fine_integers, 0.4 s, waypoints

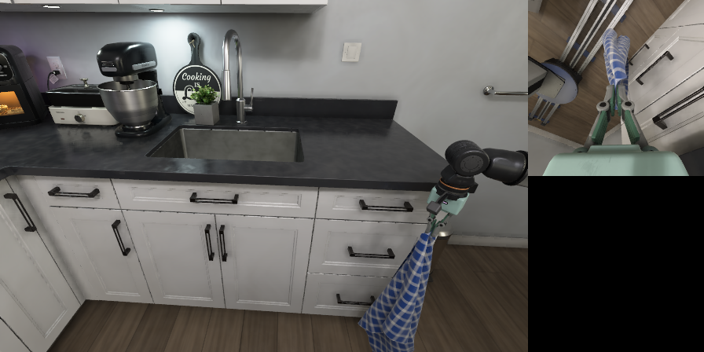R 221 639 835, 0 0 -100, 73 68 0, 3. Base. Camera -340 1095 1314, 87 5 -50, 6 -100 1
22117,63909,83497,-12468,-28832,51,256,0,0,0

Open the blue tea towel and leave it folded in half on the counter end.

22115,63898,92036,-12479,-28839,36,436,0,17,0
